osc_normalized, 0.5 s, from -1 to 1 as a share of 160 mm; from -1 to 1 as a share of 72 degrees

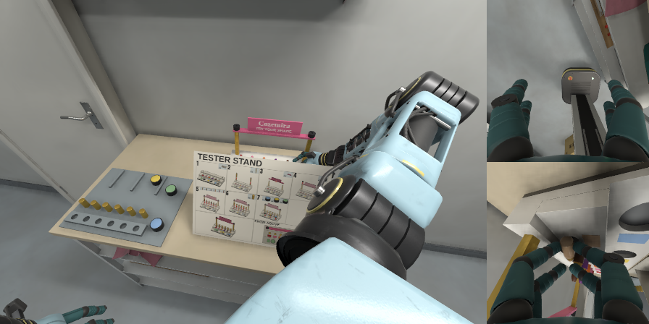R 295 -652 77, 71 -9 -69, -15 95 -28, 14, tips 19 -16 131, 19 14 130, -19 10 129, -19 -10 129. L 383 149 119, 0 0 -100, 0 -100 0, 112, tips 19 66 131, 19 -66 131, -19 -66 131, -19 66 131. Base. Head -50 45. Camera 104 -64 665, 45 -55 -70, -77 -64 0

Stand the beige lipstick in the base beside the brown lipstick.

[-0.123, -0.030, 0.029, 0.000, 0.000, 0.000, 0.99, 0.000, 0.000, 0.000, 0.000, 0.006, 0.005, 0.000, 0.005, 0.007, 0.000, -0.005, 0.007, 0.000, -0.002, 0.000, 0.000, 0.000, 0.000, -1.00, 0.000, 0.000, 0.000, 0.000, 0.000, 0.000, 0.000, 0.000, 0.000, 0.000, 0.000, 0.000, 0.000, 0.000, 0.000, 0.000, 0.000]
